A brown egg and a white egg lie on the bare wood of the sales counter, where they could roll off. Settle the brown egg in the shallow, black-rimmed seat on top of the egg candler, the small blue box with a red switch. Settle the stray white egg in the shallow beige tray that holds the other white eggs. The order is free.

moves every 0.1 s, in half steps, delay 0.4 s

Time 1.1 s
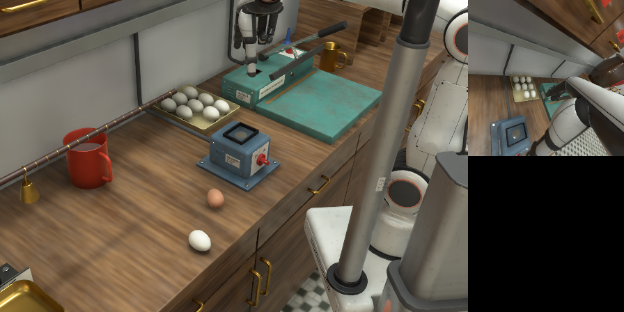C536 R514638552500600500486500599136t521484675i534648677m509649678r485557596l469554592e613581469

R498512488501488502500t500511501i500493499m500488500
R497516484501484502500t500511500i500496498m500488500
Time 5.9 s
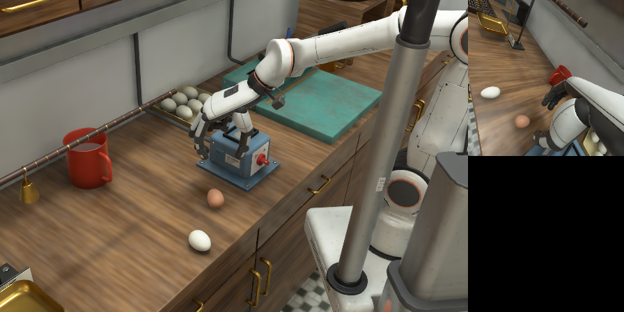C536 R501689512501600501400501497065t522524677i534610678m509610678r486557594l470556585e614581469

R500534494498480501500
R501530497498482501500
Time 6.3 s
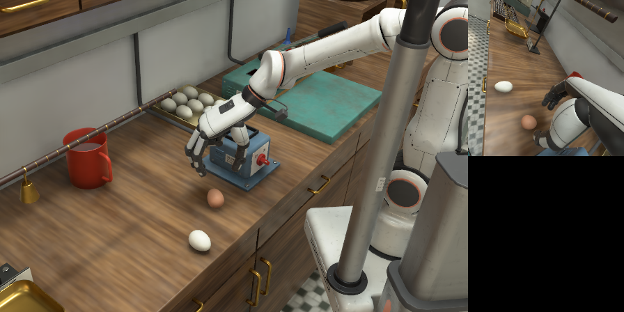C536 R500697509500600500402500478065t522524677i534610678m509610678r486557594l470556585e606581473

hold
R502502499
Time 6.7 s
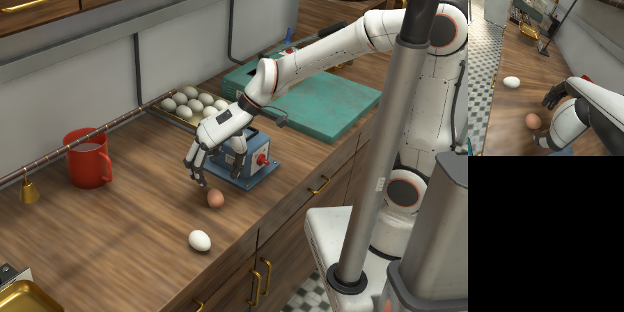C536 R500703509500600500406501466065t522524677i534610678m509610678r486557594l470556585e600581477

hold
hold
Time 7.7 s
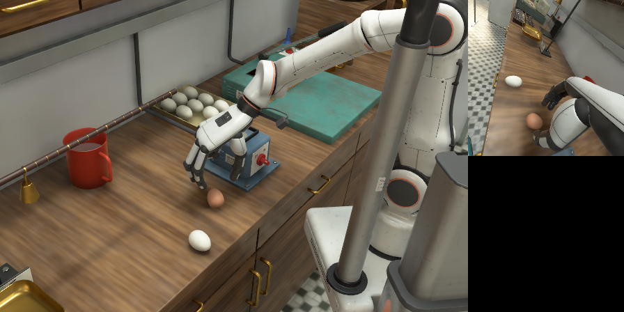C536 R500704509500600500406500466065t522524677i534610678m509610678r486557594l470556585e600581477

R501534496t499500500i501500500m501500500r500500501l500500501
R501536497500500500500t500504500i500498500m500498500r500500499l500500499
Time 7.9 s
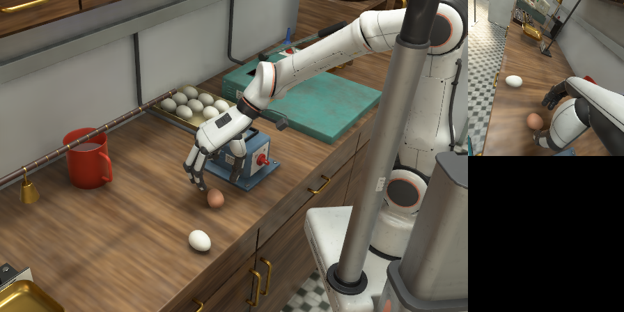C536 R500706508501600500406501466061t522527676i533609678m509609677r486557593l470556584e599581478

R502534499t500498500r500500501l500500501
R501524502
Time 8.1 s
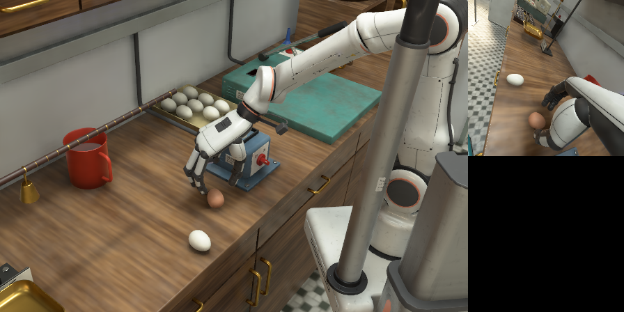C536 R500710508500600500406500465060t522527677i533608678m509609678r486557593l470555584e597582480

R500514500
R502504499
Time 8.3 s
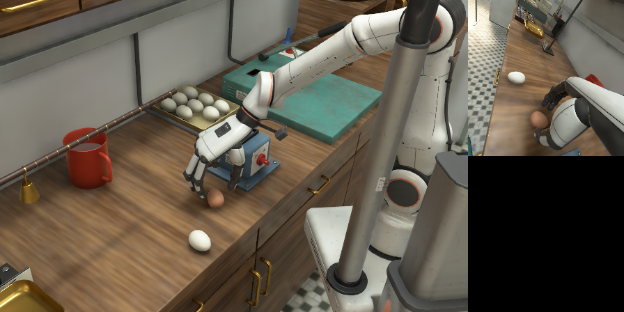C536 R499714507500600500406500465058t521528677i534608678m509608678r486557593l470555584e594582481

hold
hold
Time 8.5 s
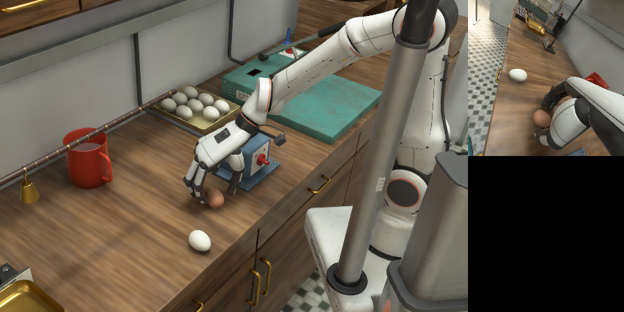C536 R499717508500600500406500465057t521529677i534607678m509607678r486557593l470555584e592583483

hold
R500500500t500505500i500495500m500495500
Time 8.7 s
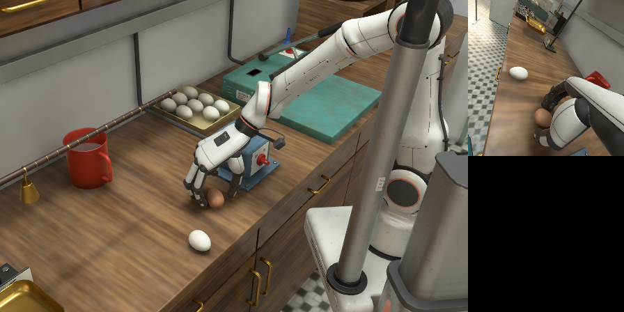C536 R499718508500600500406500465058t521527677i534606678m509607678r486557594l470555585e592583483

hold
Ri500495500
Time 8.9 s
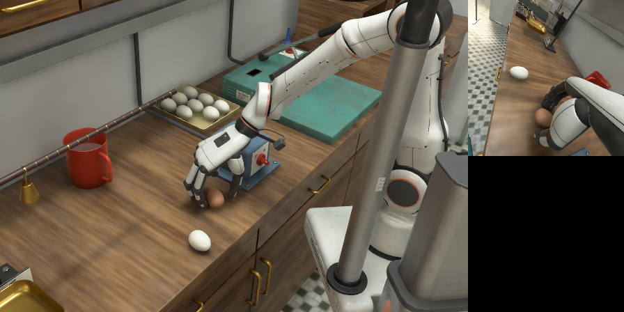C536 R499718508500600500406500465058t521527677i534606678m509607678r486557594l470555585e592583483

Rt500504500i500495500m500495500
Rt500504500
Rt500504500i500495500m500496500
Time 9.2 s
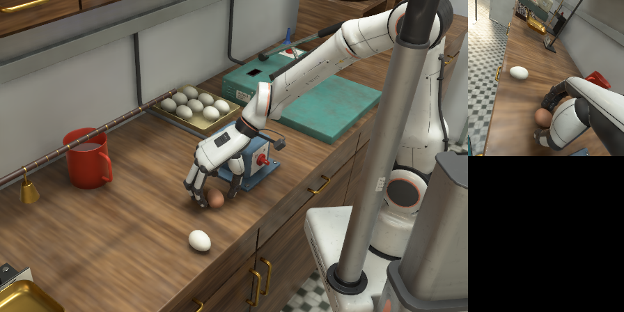C536 R499718508500600500406500465054t521529677i534604678m509604678r486557594l470555585e591583483

Rt500504500i500495500m500495500
Rt500504500i500495500
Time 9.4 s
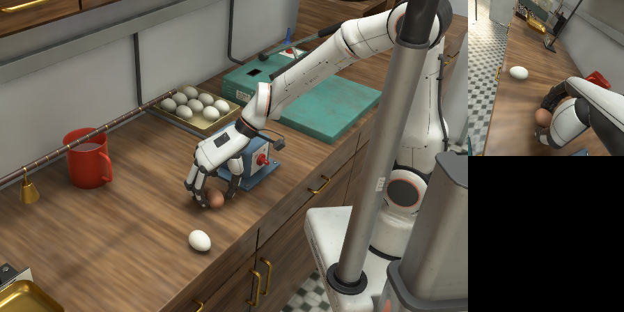C536 R499718508500600500406500465049t522531677i534601678m509602678r486557594l470555585e591583483

Rt500505500i500499500m500495500
Rt500502500i500499500m501500500
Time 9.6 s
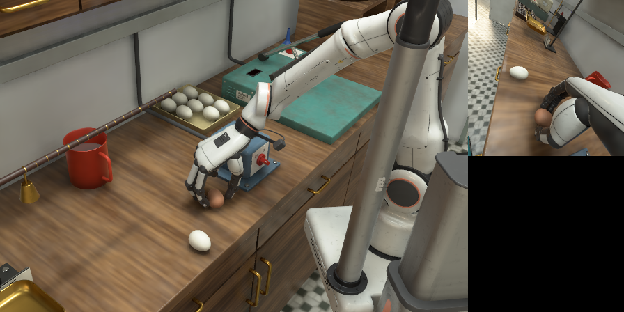C536 R499718508500600500406500465042t522535677i534597678m509598678r486557594l470555585e591583483

Rt500505498i500497499m500499499r500500498l500500498
Rt500508498i499496499m500497499r500500496l501500496
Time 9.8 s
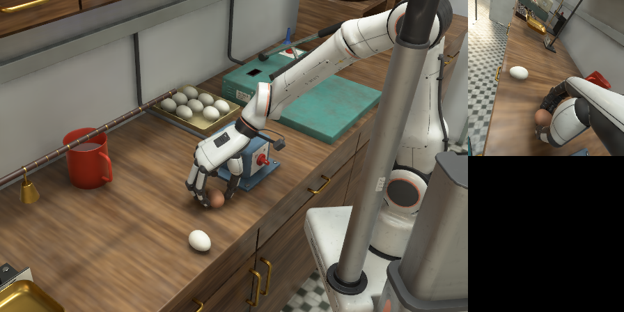C536 R499718508500600500406500465039t522536677i534595678m509596678r486557594l470555585e591583483

Rr500500496l501501496
Ri499496499m500496499r500500496l501501496
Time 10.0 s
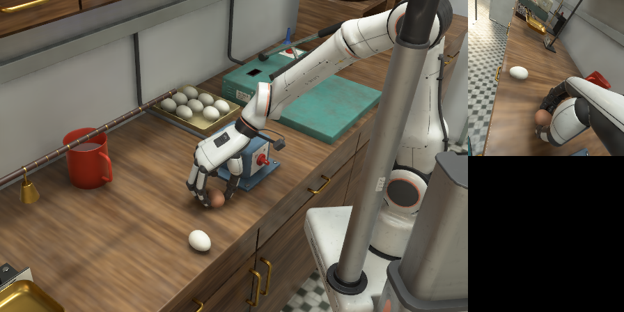C536 R499718508500600500406500465038t522536677i534595678m509595678r486557594l470555585e591583483

Rt501507499r500500496l501501496
Rr500500496
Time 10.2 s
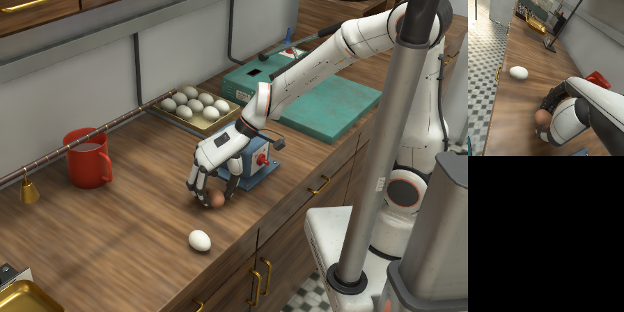C536 R499718508500600500406500465037t521537676i534595678m509595678r486557592l470556583e591583483

Rr500501496l500501497
R503492501r500501496l500501497
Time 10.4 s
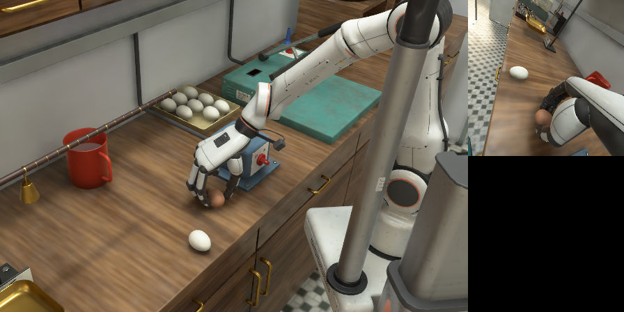C536 R499718508500600500406500465036t521537676i533594678m509595678r486557589l470556580e591583483

R503484501
R501472502r499501496l500501497
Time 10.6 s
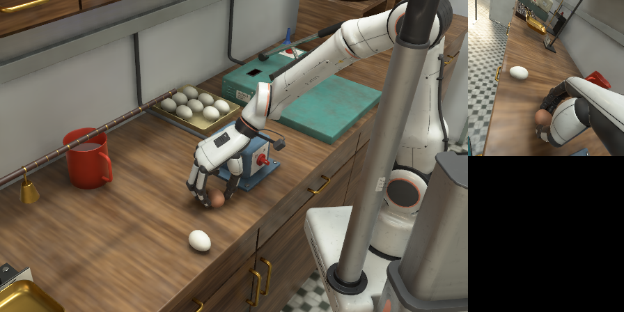C536 R499718508500600500406500465036t521537677i533594678m509595678r486557587l470557578e591583483

R501462502
R503454503
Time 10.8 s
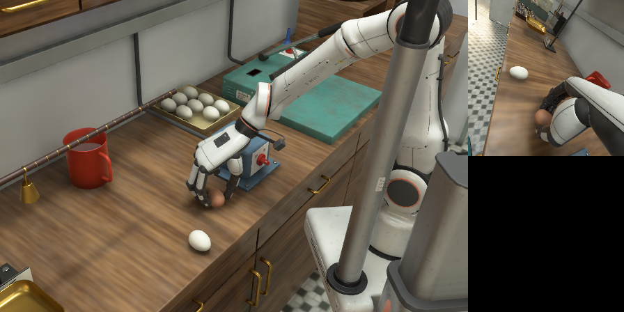C536 R499718508500600500406500465036t522537677i533594678m509595678r486557584l470558576e592583483

R504448505500502500500r500502499l500501499
R504446507500508500500
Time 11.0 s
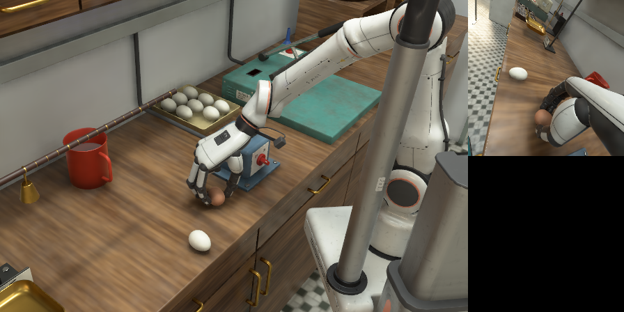C536 R499715508500600500406500465036t522537677i533594678m509595678r486558582l470558575e593582482

R505442509499516498500
R509440514499520498500r499502499
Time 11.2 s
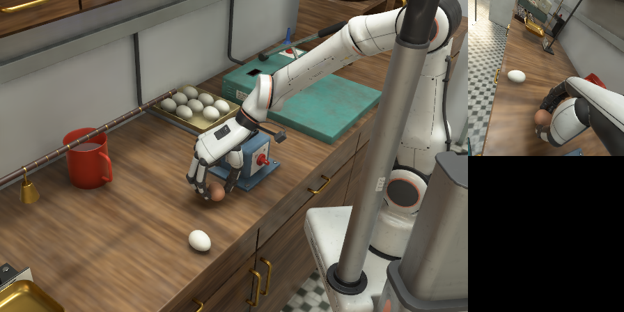C536 R499709508500600500406500465036t522537677i533594678m509595678r486558581l469559573e596582480

R509436522500522500500
R511438528500524500500
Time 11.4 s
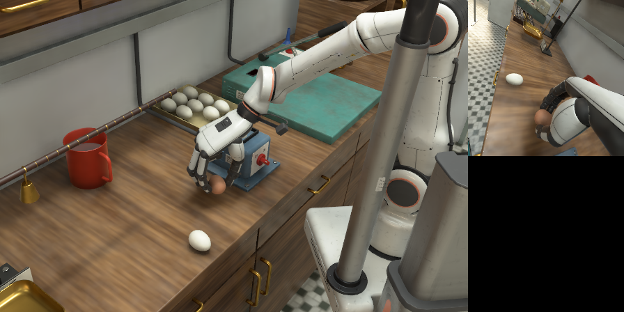C536 R500703509499600500405500469036t522537677i533594678m509595678r486560580l469559573e600581477

R512442532499524498500
R514448537499526498500
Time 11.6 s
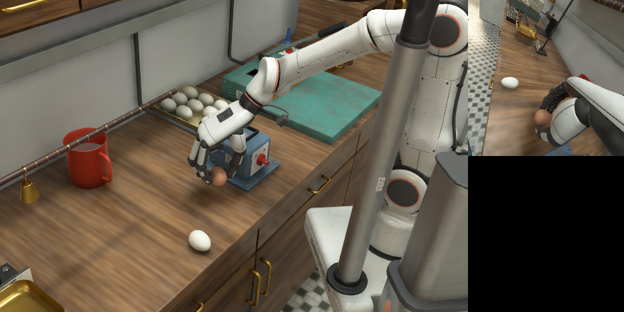C536 R501696511500600500403500477036t522537677i533594678m509595678r486560580l469560573e605581474

R515452541502526499500
R516460543502526499500
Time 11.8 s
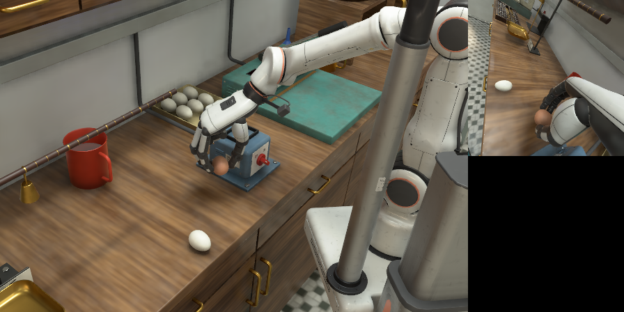C536 R502689514499600500401499487036t522537677i533594678m509595678r485561580l469560573e610581471

R519464544502526499500
R519472546502528499500
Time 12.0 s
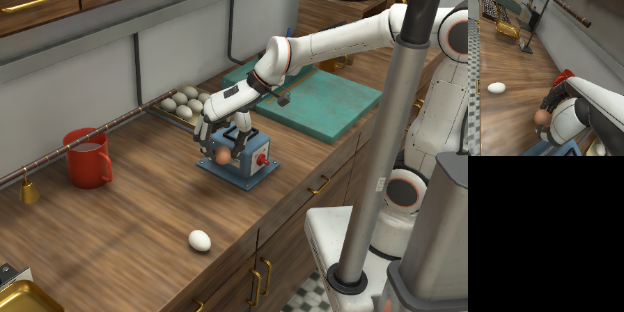C536 R503685517500600499400500494036t522537677i533594678m509595678r485561580l469560573e613581469

R518478549502528499500
R516488549501526497500
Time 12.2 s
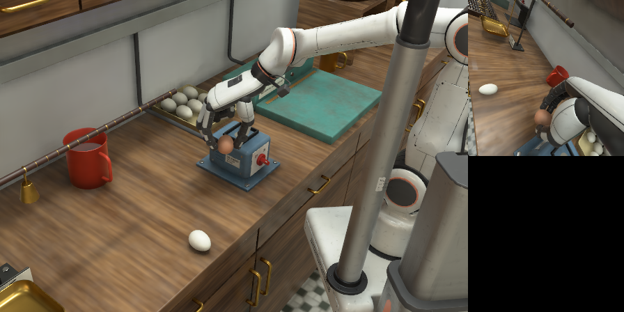C536 R505680523500600500400500507036t522537677i533594678m509595678r485561580l469560573e615581467

R517494551501526497500
R516500549502524499500
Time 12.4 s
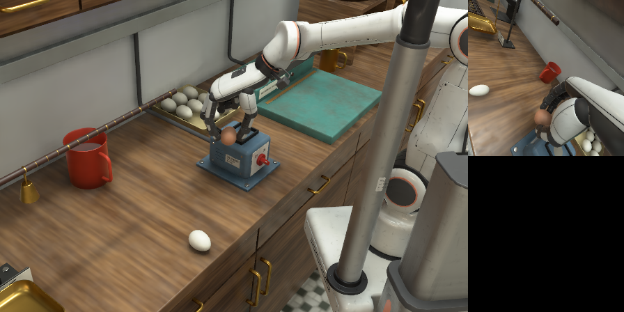C536 R507677528499600500402499518036t522537677i533594678m509595678r485561580l469560573e616582465

R515504546502524499500
R515508541502524499500
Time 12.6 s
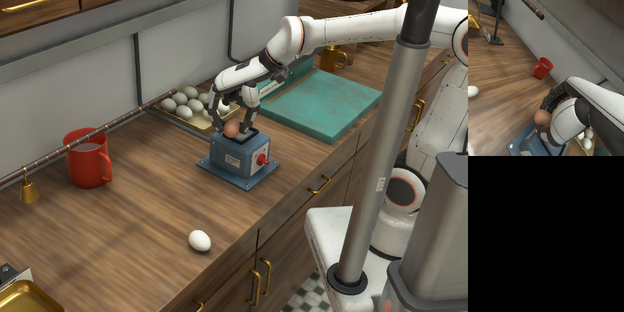C536 R508676532500600500403500525036t522537677i533594678m509595678r485561580l469560573e616582465

R516512537502520499500
R517514532502518499500
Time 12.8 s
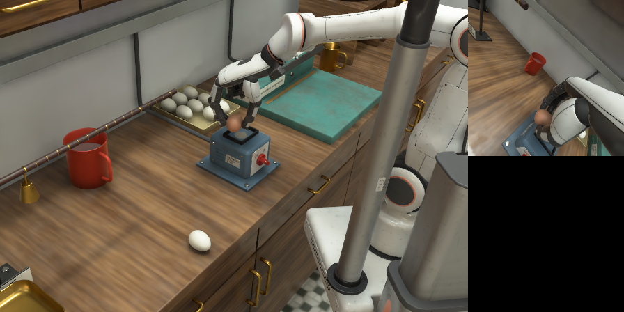C536 R509676538500600500406500534036t522537677i533594678m509595678r485561580l469560573e616582465

R513516527502518499500
R511516522502516499500
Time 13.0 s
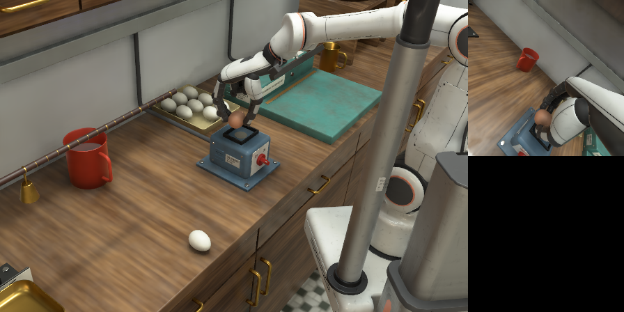C536 R511677543500600499410500545036t522537677i533594678m509595678r485561580l469560573e615581465

R508516518502514499500
R505514515502510499500
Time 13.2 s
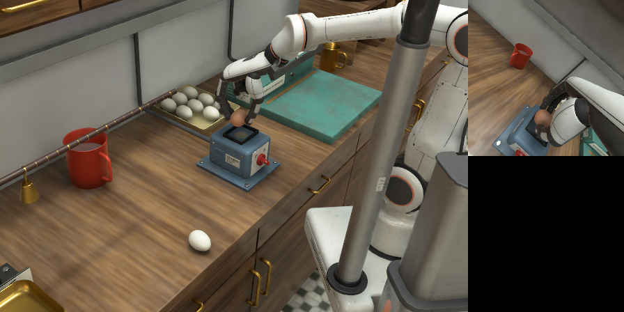C536 R513678547500600499414500551036t522537677i533594678m509595678r485561580l469560573e614581466

R505510509502508499500
R504506507
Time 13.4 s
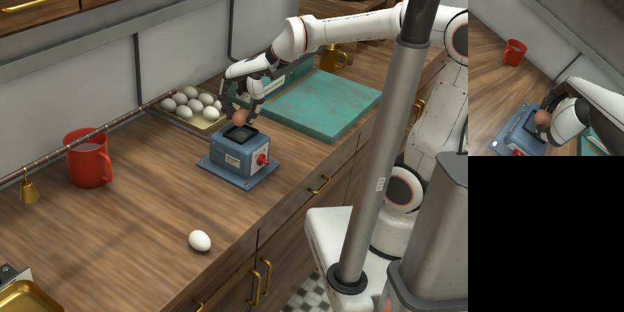C536 R514680549500600500417500556036t522537677i533594678m509595678r485561580l469560573e613581467

hold
hold
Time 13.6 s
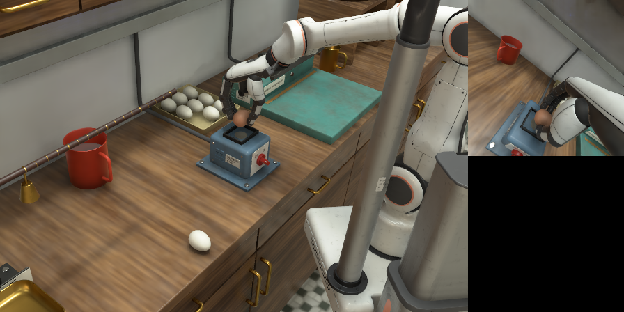C536 R514682551500600500419500559036t522537677i533594678m509595678r485561580l469560573e613581467

hold
R504506499
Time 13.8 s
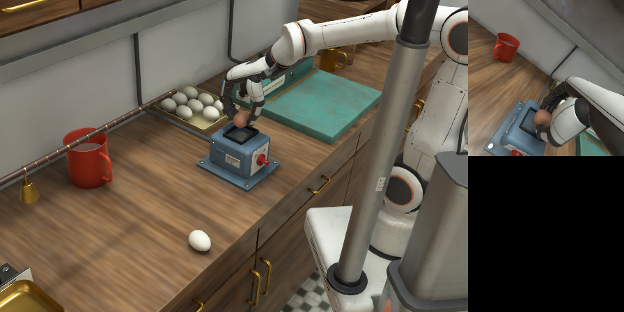C536 R514682551500600500420500560036t522537677i533594678m509595678r485561580l469560573e612581468

R504514499
R504518501
R504520499
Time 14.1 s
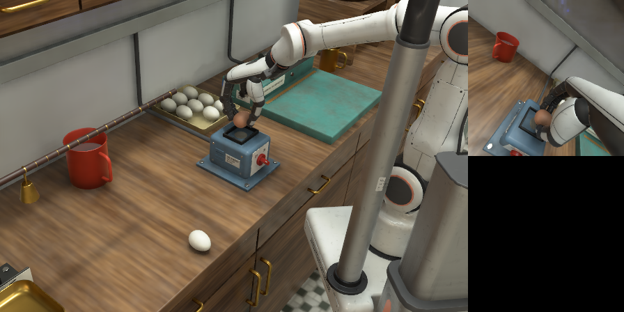C536 R514683551500600500420500560036t522537677i533594678m509595678r485561580l469560573e612581468

R502520499
R502516499
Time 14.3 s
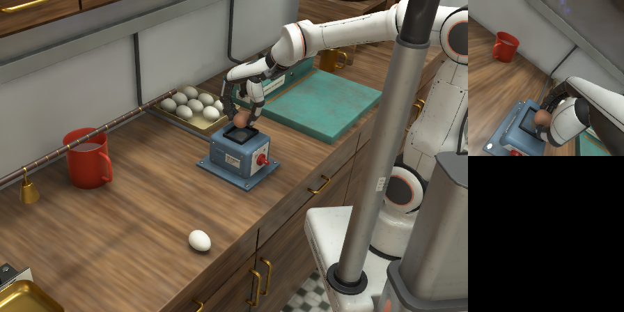C536 R514684551500600500420500560036t522537677i533594678m509595678r485561580l469560573e612581468

R502512499
R504510499
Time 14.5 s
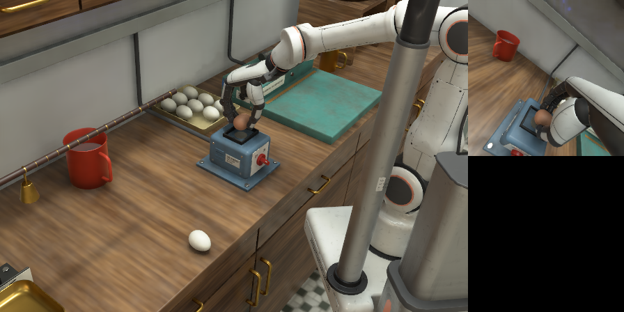C536 R515686551500600500420500560036t522537677i533594678m509595678r485561580l469560573e611581469

R504508499
R502506499
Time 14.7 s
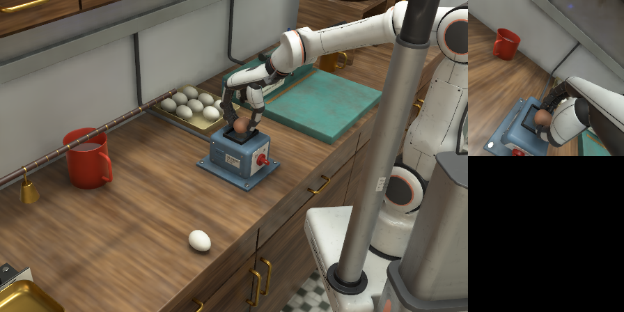C536 R514688551500600500420500560036t522537677i533594678m509595678r485561580l469560573e611581469

hold
hold
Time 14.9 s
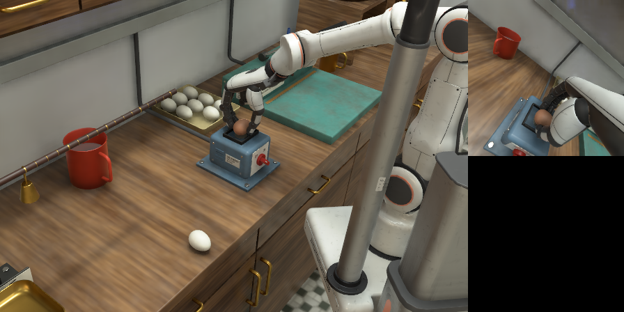C536 R515690551500600500420500560036t522537677i533594678m509595678r485561580l469560573e610581470

Rt501504499i500498499m500498499
Rt499500500i500500501m500500501
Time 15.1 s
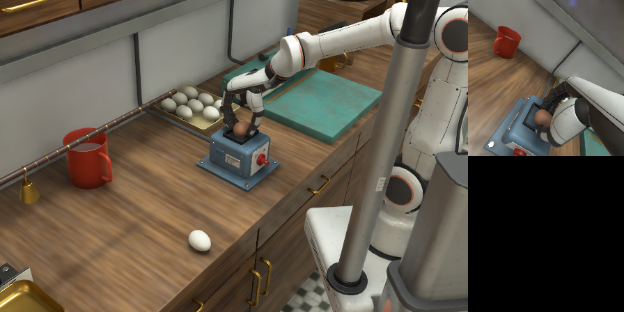C536 R515690551500600500420500560036t522537677i533594678m509595678r485561580l469560573e610581470

Rt500499500i500501500m500501500
Rt500499500i500503500m500502500
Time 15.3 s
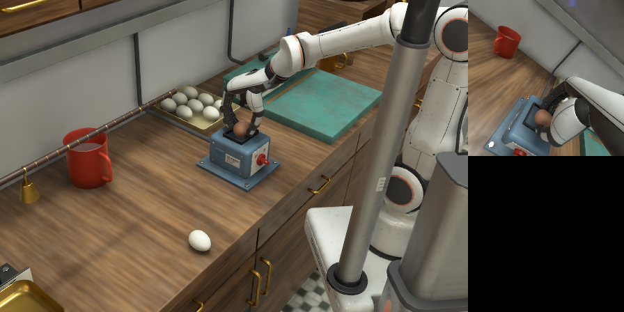C536 R515690551501600500420500560036t522537677i533594678m509594678r485561580l469560573e610581470

Rt501498500i500504500m500503500
Rt501497500i500505500m500504500
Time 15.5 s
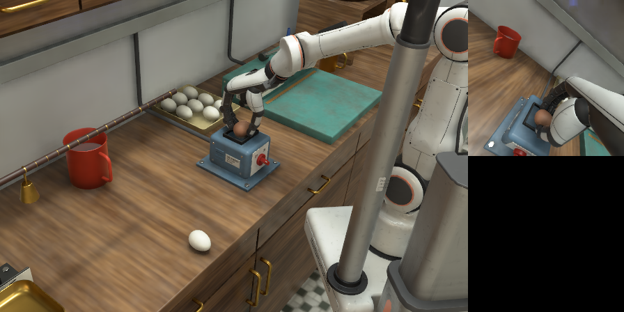C536 R515690551501600500420500560037t522536677i534594678m509594678r485561580l469560573e610581470

Rt501491500i500512501m500511500r500497504l501497503
Rt500491500i501514501m500512500r501495505l500498504
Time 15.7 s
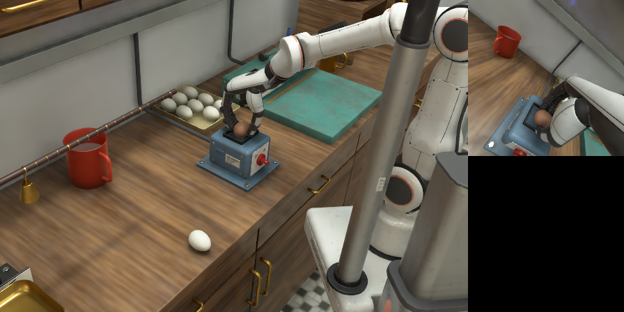C536 R515690551500600500420500560038t521535677i533594678m509595678r485561580l469560573e610581470

Ri501516501m500512501r500498508l501497508
Rt500499500i501516501m500510501r500499505l500500505
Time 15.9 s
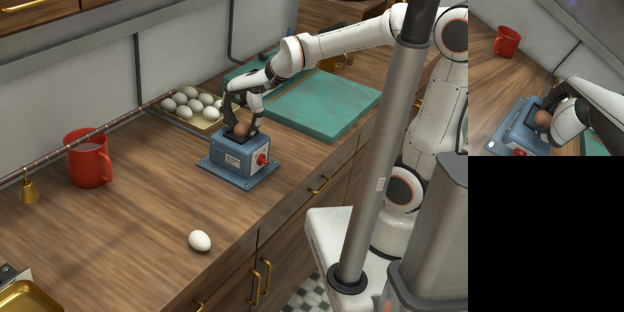C536 R515690551500600500420500560040t521534677i533594677m509596678r485561580l469560573e610581470

Rt500502500i501513501m500504501r500500504l501500503
Ri500498500m500497500r500500503l501500502
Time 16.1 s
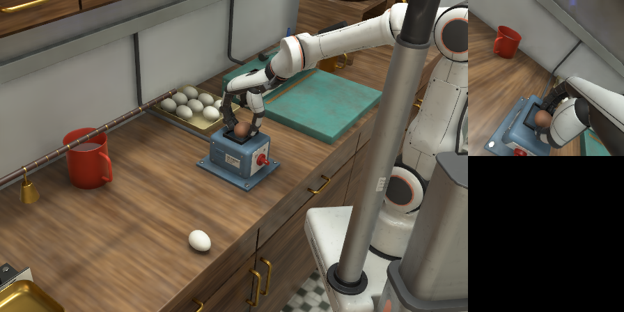C536 R515690551500600500420500560047t522529677i533596677m509600677r486559582l469558574e610581470

Ri500494500m500495500r500500503l501500502
Ri500493500r500500503l500500502
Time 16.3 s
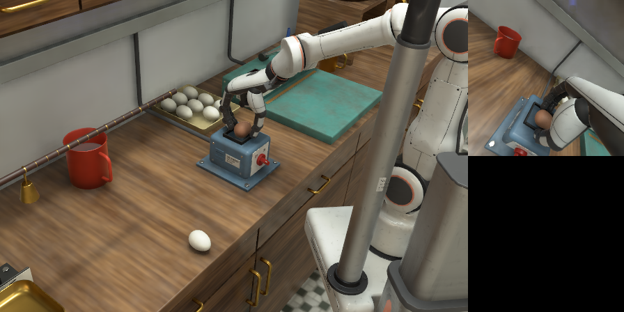C536 R515690551500600501420500560061t521525677i534607678m509608678r486557586l469556579e610581470

Rr500500503l500500502
Rt500503500i500499500l501499502
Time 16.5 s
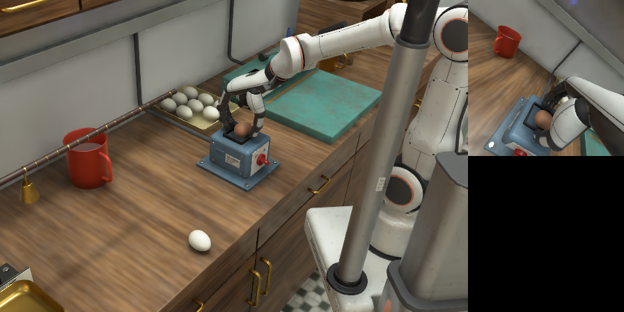C536 R514691551500600500420500560063t522527677i534613678m509610678r486557589l469557580e610581470

Rt500507499i499498499m500497499r500501498l501499499
Rt499500500i500499500m500499500r500500501l501499501
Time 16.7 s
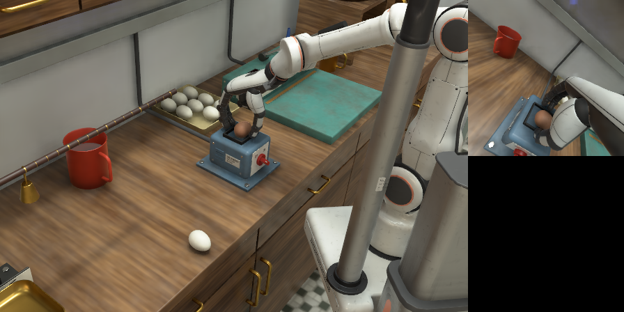C536 R515691551500600500420500560058t521527677i534608678m509607678r486557591l470557582e610581470

R502492499t500492500i500505500m500505500
R504480499t500489500m500507500l500500502
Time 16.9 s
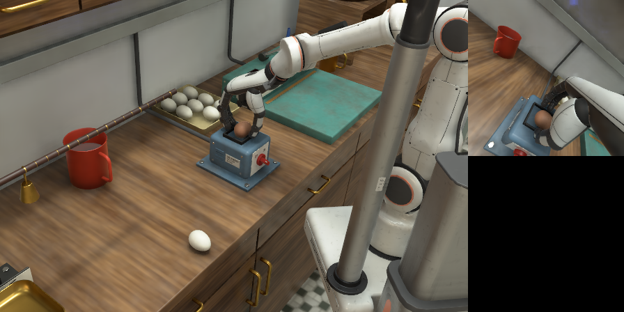C536 R514691551500600500420500560056t522529677i534606678m509606678r486557593l470556584e610581470

R504466499t500493500i500504500m500505500
R504460499t500499500m500501500
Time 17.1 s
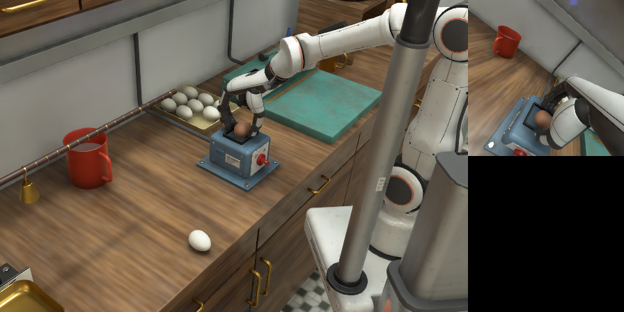C536 R515691551500600500420500560052t521531676i533605678m509605677r486557591l470556583e610581470

R499462498
R497464499
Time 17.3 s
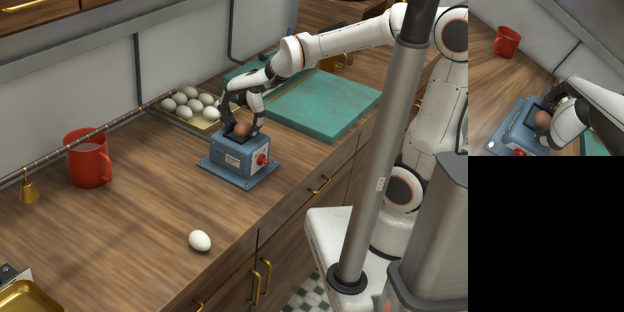C536 R515689551500600500420500560064t521524677i534609678m509609678r486557593l470555584e611581469

R497470497
R497478497
